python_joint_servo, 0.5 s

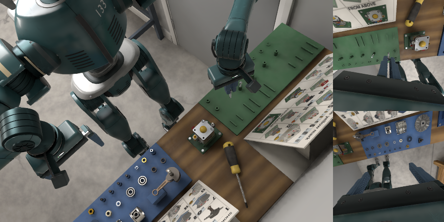R joints 96 57 -65 121 -71 114 -111, 348 -229 298, 0 0 -100, 0 -100 0, 110. L joints 78 47 -72 109 -95 102 38, 436 197 163, -1 0 -100, -38 -92 0, 7. Torso joints 478. Base. Camera 692 -94 888, -42 14 -89, 66 72 -20
right.servo_j([1.668, 0.987, -1.127, 2.114, -1.232, 1.983, -1.929])
right.gripper.move(0.110)
left.servo_j([1.367, 0.816, -1.256, 1.894, -1.649, 1.776, 0.657])
left.gripper.move(0.007)
torso.move(0.478)
base.move(0.000, 0.000, 0.000)

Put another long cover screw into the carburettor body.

right.servo_j([1.663, 0.989, -1.128, 2.118, -1.236, 1.978, -1.930])
left.servo_j([1.455, 0.456, -1.352, 1.685, -1.654, 1.749, 0.818])
left.gripper.move(0.000)
torso.move(0.480)
